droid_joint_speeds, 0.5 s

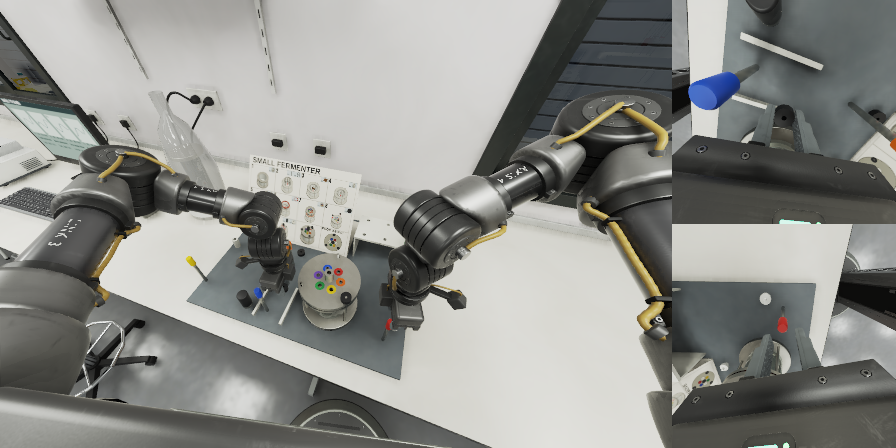R joints 103 10 -108 135 -70 -2 121, 345 -100 184, 0 0 -100, -100 -3 0, 32. L joints 89 28 -115 113 -67 -10 78, 443 199 76, 0 0 -100, 99 -10 0, 26. Torso joints 889. Base. Camera 131 9 686, 69 7 -72, 10 -99 0

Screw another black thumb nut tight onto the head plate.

[-0.01, 0.00, 0.00, 0.00, 0.00, -0.01, 0.00, 0.71, 0.18, -0.01, 0.12, 0.17, -0.14, 0.17, 0.63, 1.00, 0.002, 0.000, 0.000, 0.000]
